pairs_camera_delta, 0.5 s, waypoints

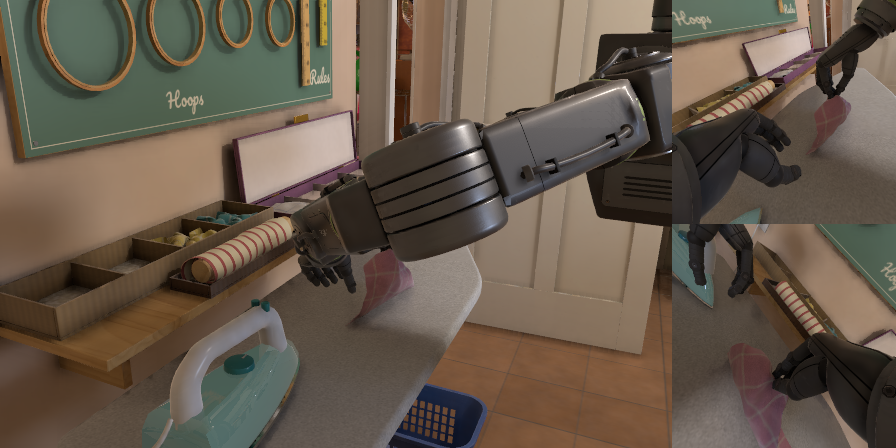R 90 42 1053, -9 95 31, -99 -11 5, 0, tips 12 33 104, 19 42 105, 3 41 105, -11 38 102, -24 40 92. L 13 88 911, 35 75 56, 47 38 -80, 28, tips 13 -19 105, 18 -60 105, 3 -60 105, -11 -61 102, -24 -62 92. Base. Camera 1366, 0 -95 -30

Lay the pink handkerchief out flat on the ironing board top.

R: position x=-36 y=-169 z=-12 rotation rx=+0.5 ry=-6.0 rz=+4.1 grip=+1 thumb thumb_x=+2 thumb_y=+15 thumb_z=-6 index index_x=-2 index_y=-9 index_z=-4 middle middle_x=+1 middle_y=-4 middle_z=-2 ring ring_x=+0 ring_y=+0 ring_z=+0 little little_x=+0 little_y=+0 little_z=+0 | L: position x=+5 y=-33 z=-14 rotation rx=+3.9 ry=+2.2 rz=-12.6 grip=-1 thumb thumb_x=+0 thumb_y=+0 thumb_z=+0 index index_x=+0 index_y=+0 index_z=+0 middle middle_x=+0 middle_y=-1 middle_z=+0 ring ring_x=+0 ring_y=+0 ring_z=+0 little little_x=+0 little_y=-1 little_z=+0
